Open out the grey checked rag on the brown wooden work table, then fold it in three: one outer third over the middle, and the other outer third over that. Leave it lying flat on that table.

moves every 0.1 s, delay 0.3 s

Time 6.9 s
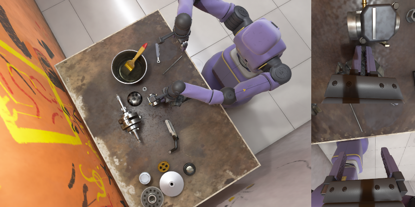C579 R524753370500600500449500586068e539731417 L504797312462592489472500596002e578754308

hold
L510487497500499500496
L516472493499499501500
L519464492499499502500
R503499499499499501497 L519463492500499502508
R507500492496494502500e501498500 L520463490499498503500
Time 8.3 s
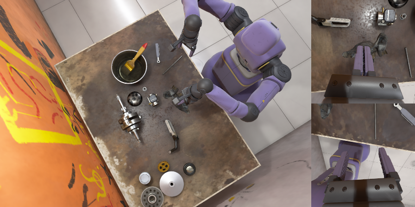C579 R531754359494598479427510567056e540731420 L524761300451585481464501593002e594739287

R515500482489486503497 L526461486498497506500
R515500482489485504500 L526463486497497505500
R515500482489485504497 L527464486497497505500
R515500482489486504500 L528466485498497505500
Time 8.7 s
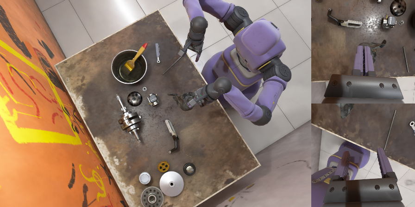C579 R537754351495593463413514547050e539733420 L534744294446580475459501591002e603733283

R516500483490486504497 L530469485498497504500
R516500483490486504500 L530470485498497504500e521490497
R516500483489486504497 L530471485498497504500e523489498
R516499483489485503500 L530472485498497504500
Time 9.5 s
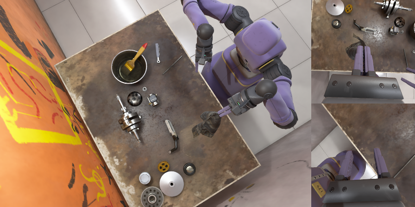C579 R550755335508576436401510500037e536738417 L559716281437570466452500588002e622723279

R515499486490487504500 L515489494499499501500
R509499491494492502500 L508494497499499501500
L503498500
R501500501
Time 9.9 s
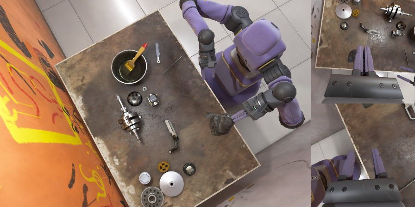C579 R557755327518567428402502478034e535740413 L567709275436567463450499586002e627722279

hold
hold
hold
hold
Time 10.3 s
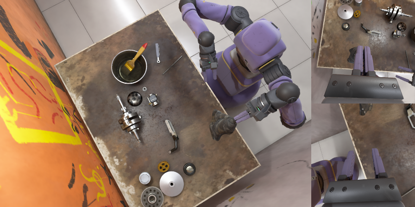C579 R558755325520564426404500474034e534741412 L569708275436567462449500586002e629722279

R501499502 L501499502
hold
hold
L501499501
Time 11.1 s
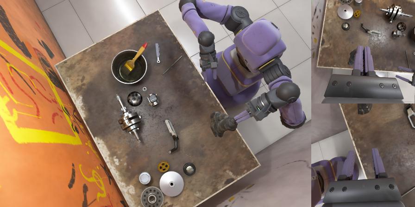C579 R558755326520564426404500474034e534741412 L569708275436567462449500586002e629721279

hold
hold
hold
hold
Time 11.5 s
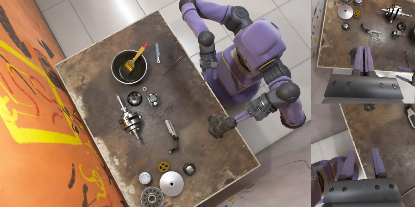C579 R558755326520564426404500474034e534741412 L569708275436567462449500586002e629721279

hold
hold
hold
hold
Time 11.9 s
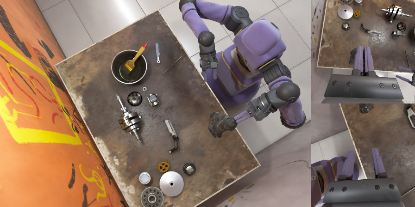C579 R558755326520564426404500474034e534741412 L569708275436567462449500586002e629721279

hold
hold
hold
hold
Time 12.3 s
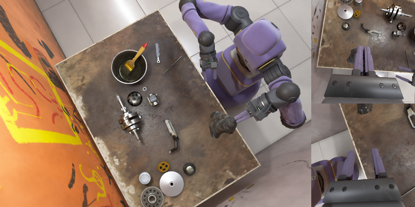C579 R558755326520564426404500474034e534741412 L569708275436567462449500586002e629721279

hold
hold
hold
hold
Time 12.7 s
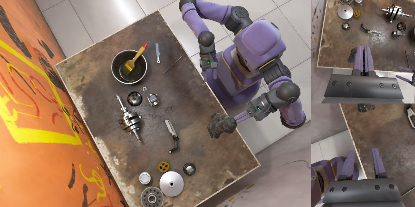C579 R558755326520564426404500474034e534741412 L569708275436567462449500586002e629721279

hold
hold
hold
hold
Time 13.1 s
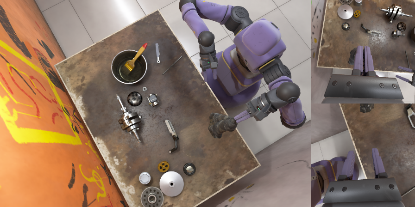C579 R558755326520564426404500474034e534741412 L569708275436567462449500586002e629721279

hold
hold
hold
hold
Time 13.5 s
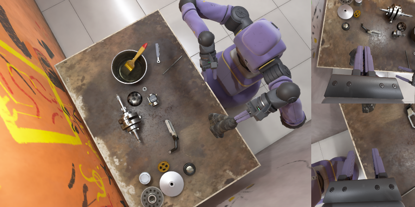C579 R558755326520564426404500474034e534741412 L569708275436567462449500586002e629721279

hold
hold
hold
hold
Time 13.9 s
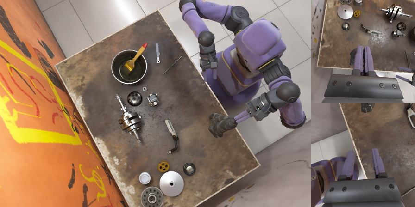C579 R558755326520564426404500474034e534741412 L569708275436567462449500586002e629721279

hold
hold
hold
hold
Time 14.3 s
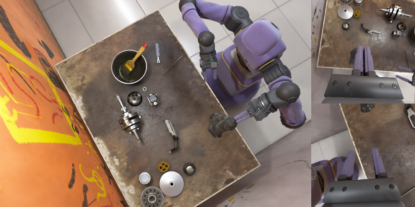C579 R558755326520564426404500474034e534741412 L569708275436567462449500586002e629721279

hold
hold
hold
hold
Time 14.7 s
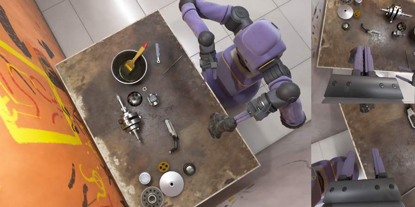C579 R558755326520564426404500474034e534741412 L569708275436567462449500586002e629721279

hold
hold
hold
hold
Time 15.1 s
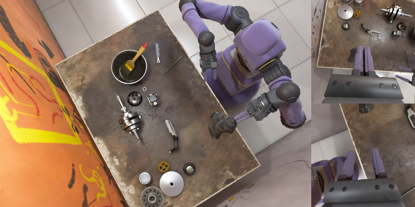C579 R558755326520564426404500474034e534741412 L569708275436567462449500586002e629721279

hold
hold
hold
hold
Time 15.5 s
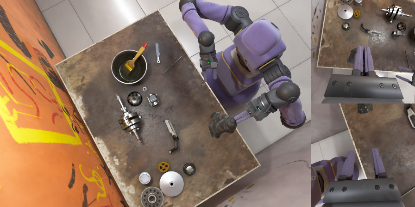C579 R558755326520564426404500474034e534741412 L569708275436567462449500586002e629721279

hold
hold
hold
hold
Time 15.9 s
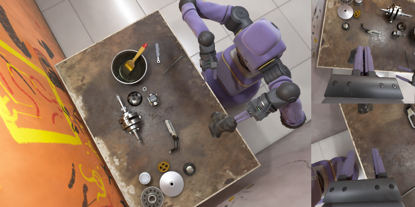C579 R558755326520564426404500474034e534741412 L569708275436567462449500586002e629721279

hold
hold
hold
hold
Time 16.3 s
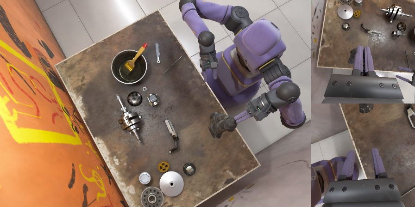C579 R558755326520564426404500474034e534741412 L569708275436567462449500586002e629721279

hold
hold
hold
hold
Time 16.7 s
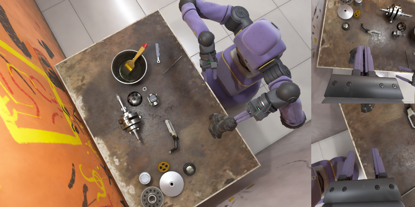C579 R558755326520564426404500474034e534741412 L569708275436567462449500586002e629721279

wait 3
R501499501499499500496
L500499502499500501500
R500500500499499499500 L499499503498501503500
R499500500499498499500 L498498503497502505500
R499500500498497499500 L497498504496503507500
R499501501498497498500 L496498505495503509500
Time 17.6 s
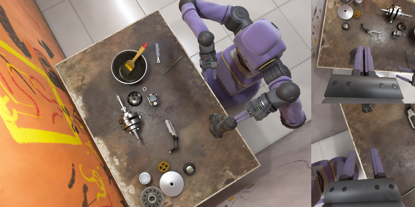C579 R558755326521564426404500473030e534742412 L569708275435566462449500586002e629722279

R499501501497496498500 L495498505494503511500
R499501500497495498500 L495497506493504513500
R499501500497495497500 L495497506493505514500
R499501500496495497500 L494497507493505515500
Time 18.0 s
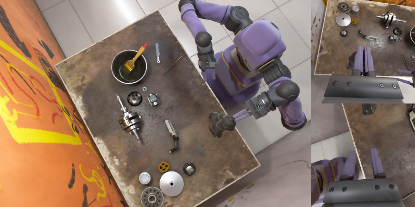C579 R558755326525562426405502469030e534744413 L567707276427556461452500588002e631724277

R498501500496495498500 L494497507493505516500
R497501500496495498500 L494497507493506515500
R498501501497495497500 L494497508493507515500
R498501501497495497500 L494497508494507516500
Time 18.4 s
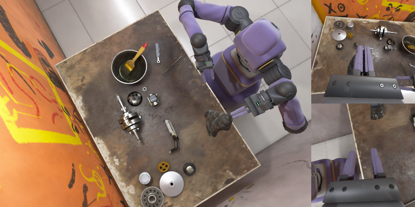C579 R557756325534556425408503461030e534748413 L564706279415535461458500591002e635730275

R499501500496494497500 L495497508495507515500
R499501500496494497500 L495497508495508515500
R498502500496495498500 L494498508496509515500
R498501500496495498500 L495498509496510514500
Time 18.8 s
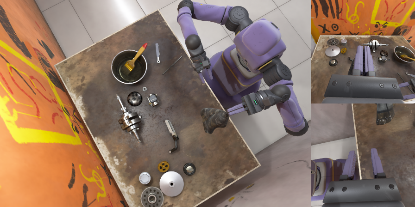C579 R555757325543550425412505453030e534753413 L561705282405506468468499595002e641739272

R498501501497494497500 L496498510497511513500
R498501501497494497500 L496497510498513513500
R498501501496495497500 L496498510498514511500
R499501501496495497500 L497498510499515509500
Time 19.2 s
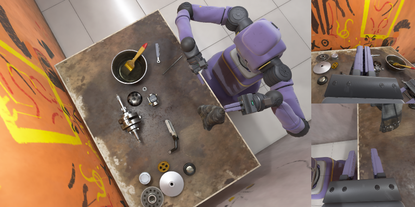C579 R554757325550545426416505446030e534756412 L558705285403486480480500598002e645743272

R498501501497495497500 L498498510500516507500
R498501501497495498500 L499498510500516506500
R499501500497496498500 L500499509500514503500
R499501500498497498500e500503495 L500499508500512501500e501492501
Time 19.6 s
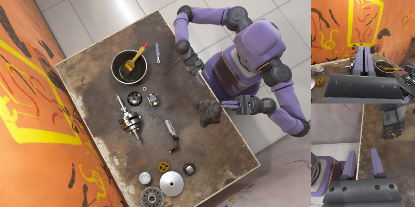C579 R553758325559538428421506439030e534760411 L557704289405469500500500600002e647747272

R499500501498497498500e500501497 L499499507500510501500e503485502
R499500502498497499500e500501497 L500498506500509502500e503481504
R499501501498496499500 L501498506500511501500
R499500501497496498500 L501498505500511500500
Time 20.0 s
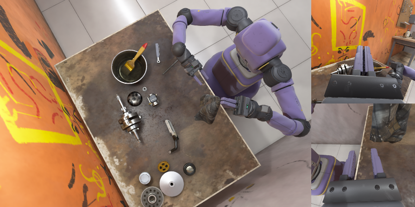C579 R552759325564533431426506433030e534762409 L556704292409464521522500597002e648746273

R499501501497496498500 L501500506499513498500
R498501501497496498500 L501499508499515497500
R498501501497495497500 L502499509499517497500
R498500501497494497500 L502499509498518497500e485491499
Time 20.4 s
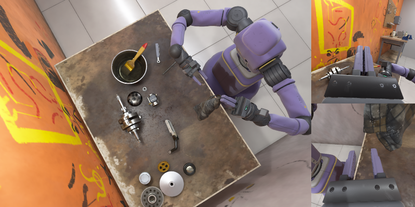C579 R551759325569529434430505429030e534763408 L556703294414462535538500593002e650739274

R498501501496495497500 L502499509497517497500e483494498
R498501501496495497500 L502499509497517497500e480494498
R498501502497495498500 L503499510497517497500e478494498
R498501502497494498500 L503499510497517497500
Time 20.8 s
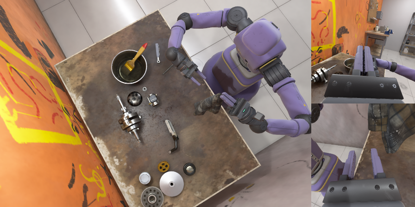C579 R550760325575523438436505423030e534765405 L556703297424467556560500580002e647734275

R498501501496494497500 L503498509497517498500
R499501501496495497500 L502498508496516498500
R499500501497496498500e502507487 L502499508496514498500
R499500501498497498500 L502499508497512498500
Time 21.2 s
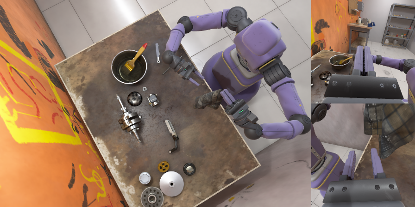C579 R549761325582516445444502417030e534768400 L557703301443474578581500559002e637730275

R499500501498497498500 L502499507498510499500
R499500502498497499500 L502499506498508500500
L501499504498506499500
R501500501500499500500 L501499503499504499500
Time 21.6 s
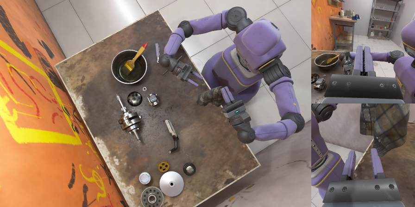C579 R548761325585511449448501414030e535770397 L558703304458480588590499543002e631728276

L501499503500502500500e492497502
hold
hold
hold
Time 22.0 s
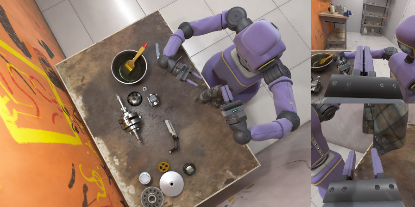C579 R547762325587509451451500413030e535770395 L558703305466482593594499534002e626727277

hold
hold
hold
hold
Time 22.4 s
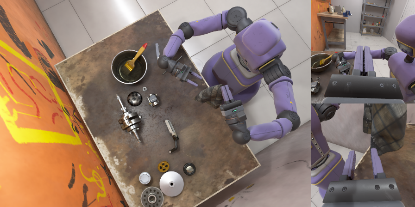C579 R547762325587509451451500413030e535770395 L558703305467482593594500534002e626726277

R501499501499500499500
hold
R501499501500501500500 L502500501500498500500
R502500501500502501500 L502499499500496501500
R503500500500504500500 L502499497500493501500
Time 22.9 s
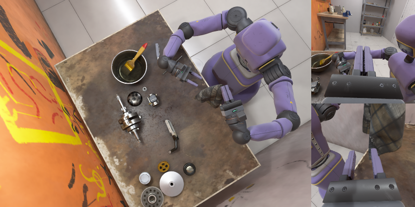C579 R547762325587509451451500413030e535770395 L558703305467482593594500534002e626726277

R503500499500506500500 L501500496500490500500
R504500498500507500500 L502499495501488501500
R505500498500508500500 L502499494501486501500
R505500498500508500500 L502499492501485501500
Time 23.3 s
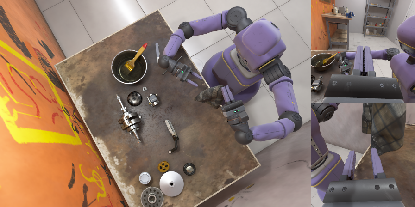C579 R548762325585509449448500414030e535771396 L558703304461482590592500540002e629727276

R505500497499509500500 L502499492501484501500
R504500497499509500500 L501499492501484501500
R504501498500509500500 L501499492501484501500
R504501498500508499500 L502499493501485501500
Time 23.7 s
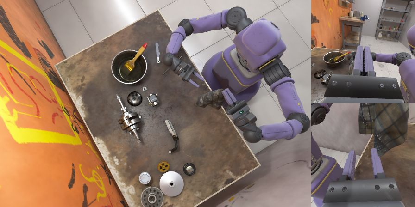C579 R550762323578509438437500422030e536773402 L559703300441479578580501560002e641730275

R504500498500507499500 L502499494501487501500
R503499499500506500500 L501499495500489501500
R502500500500505500500 L501499497500491500500
R502500500500503500500 L501499499500494500500
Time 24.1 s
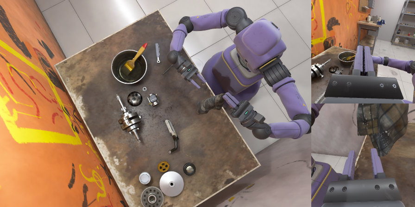C579 R551763321570508429429500430030e537774406 L559702297426477564565500576002e646733275

R501500500500502500500 L501499500
L501499501500499500500
hold
R501499502 L501499501
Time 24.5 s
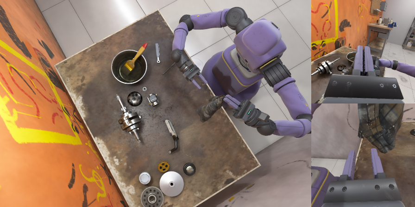C579 R552763320564508424423500436030e537775409 L559702294418476553554501584002e650735275

hold
R501499501
hold
hold
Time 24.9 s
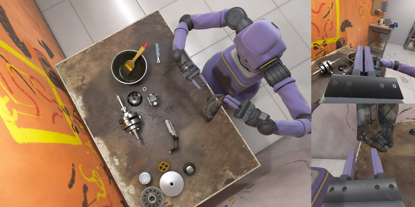C579 R552763320564508423423501436030e537775409 L559702294418476552553500585002e650735275

hold
hold
hold
hold
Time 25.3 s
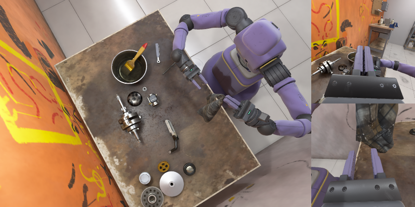C579 R552763320564508423423501436030e537775409 L559702294418476552554500584002e650735275

hold
hold
hold
hold
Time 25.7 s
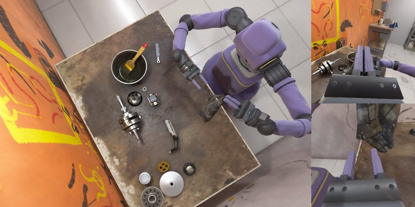C579 R552763320564508423423501436030e537775409 L559702294418476552554500584002e650735275

hold
hold
hold
hold
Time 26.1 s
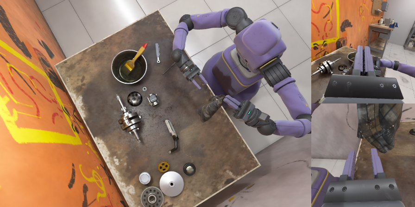C579 R552763320564508423423501436030e537775409 L559702294418476552554500584002e650735275

hold
hold
hold
hold
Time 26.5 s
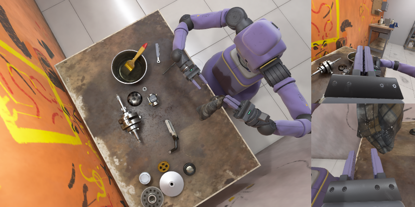C579 R552763320564508423423501436030e537775409 L559702294418476552554500584002e650735275

hold
hold
hold
R501498499504499491500
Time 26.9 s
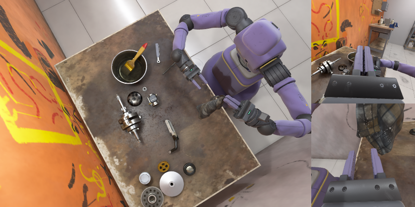C579 R552763320564508423423501436030e537775409 L559702294418476552554500584002e650735275

R501497497509499481500
R501497496512499477500
R501496496512499477500
R500496497511499477500e504510490
R501497497511498477500e506514489
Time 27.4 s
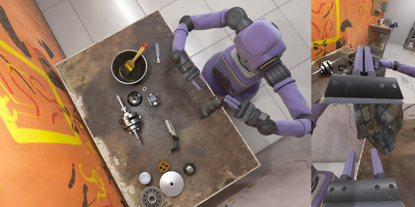C579 R552762319566503425426521436030e537776407 L559702294418476552554500584002e650735275

R501497496511498477500
R500497496511499478497e506512490
R500497496511499478500e508515490 L501499502
R500497496511499477500e507512492
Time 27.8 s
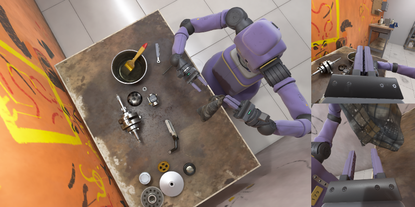C579 R552761317567493426439552441030e539779404 L559702294418476552554500584002e650735275

R500496496511499477500e506510493
R500496496511499477500e506509494
R500497496511498477500e506509494
R500497496511498478500e506508495
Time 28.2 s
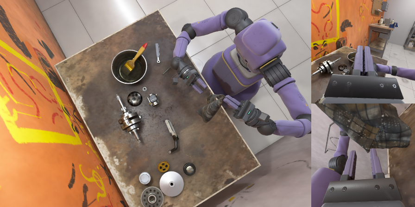C579 R552760315563482425467582453027e542785400 L559702294418476552554500584002e650735275

R499497496511499478500e505506497
R499497496511499479500e505506497
R500498498506499487500
R501499501502500496500
